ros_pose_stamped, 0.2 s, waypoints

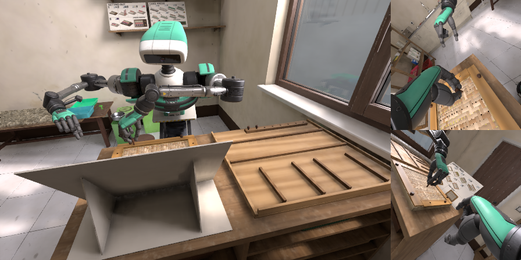R 425 -383 113, 35 33 -88, 64 60 48, 50, tips 15 2 124, 15 91 125, 6 44 74, -9 40 66, -21 40 59. L 457 -155 96, -1 -3 -100, -10 99 -3, 5, tips 15 -36 124, 24 -54 125, 6 -58 125, -10 -43 56, -22 -42 51. Base. Camera 1098 70 476, -87 5 -49, 8 100 -4
right_pose: {position: {x: 0.4249, y: -0.3826, z: 0.1130}, orientation: {x: 0.383, y: 0.890, z: 0.228, w: 0.098}}
right_gripper: {position: 0.0504}
right_thumb: {thumb_x: 0.0150, thumb_y: 0.0020, thumb_z: 0.1243}
right_index: {index_x: 0.0153, index_y: 0.0913, index_z: 0.1254}
right_middle: {middle_x: 0.0064, middle_y: 0.0436, middle_z: 0.0744}
right_ring: {ring_x: -0.0095, ring_y: 0.0404, ring_z: 0.0664}
right_little: {little_x: -0.0215, little_y: 0.0396, little_z: 0.0594}
left_pose: {position: {x: 0.4569, y: -0.1549, z: 0.0958}, orientation: {x: 0.049, y: -0.999, z: 0.016, w: 0.004}}
left_gripper: {position: 0.0048}
left_thumb: {thumb_x: 0.0149, thumb_y: -0.0364, thumb_z: 0.1241}
left_index: {index_x: 0.0236, index_y: -0.0543, index_z: 0.1249}
left_middle: {middle_x: 0.0063, middle_y: -0.0583, middle_z: 0.1254}
left_ring: {ring_x: -0.0099, ring_y: -0.0430, ring_z: 0.0561}
left_little: {little_x: -0.0217, little_y: -0.0415, little_z: 0.0509}
base: {forward: 0.0000, left: 0.0000, turn_left: 0.000}

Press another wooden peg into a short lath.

right_pose: {position: {x: 0.4248, y: -0.3827, z: 0.1129}, orientation: {x: 0.383, y: 0.889, z: 0.229, w: 0.098}}
right_gripper: {position: 0.0501}
right_thumb: {thumb_x: 0.0149, thumb_y: 0.0018, thumb_z: 0.1243}
right_index: {index_x: 0.0153, index_y: 0.0914, index_z: 0.1254}
right_middle: {middle_x: 0.0064, middle_y: 0.0436, middle_z: 0.0745}
right_little: {little_x: -0.0214, little_y: 0.0396, little_z: 0.0595}
left_pose: {position: {x: 0.4577, y: -0.2062, z: 0.0937}, orientation: {x: 0.053, y: -0.998, z: 0.021, w: 0.001}}
left_gripper: {position: 0.0000}
left_thumb: {thumb_x: 0.0152, thumb_y: -0.0468, thumb_z: 0.1207}
left_index: {index_x: 0.0226, index_y: -0.0506, index_z: 0.1234}
left_middle: {middle_x: 0.0059, middle_y: -0.0522, middle_z: 0.1223}
left_ring: {ring_x: -0.0101, ring_y: -0.0427, ring_z: 0.0566}
left_little: {little_x: -0.0210, little_y: -0.0407, little_z: 0.0517}
base: {forward: 0.0000, left: -0.0001, turn_left: 0.000}
